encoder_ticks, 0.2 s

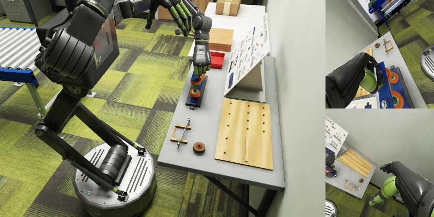R joints 126 37 -70 102 -87 109 -114, 405 -134 1281, 0 0 -100, 100 0 0, 96, tips 15 -12 123, 21 106 124, 4 106 125, -13 107 122, -28 104 102. L joints 98 50 -105 102 115 -49 -37, 462 131 942, 0 0 -100, -19 98 0, 2, tips 18 -34 106, 19 -57 107, 7 -45 63, -10 -42 56, -22 -42 51. Torso joints 402. Base. Camera 595 -816 1599, -22 71 -67, 96 27 -3
3478,2467,1249,3210,1060,3287,749,96,15,-12,123,21,106,124,4,106,125,-13,107,122,-28,104,102,3165,2612,852,3208,3357,1495,1622,2,18,-34,106,19,-57,107,7,-45,63,-10,-42,56,-22,-42,51,402,0,0,2048

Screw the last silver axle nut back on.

3479,2466,1250,3208,1060,3287,747,96,15,-12,123,21,106,124,4,106,125,-13,107,122,-28,104,102,3076,2536,973,3062,3457,1266,1283,0,18,-41,103,19,-51,104,7,-45,62,-10,-43,56,-21,-41,51,402,0,0,2048
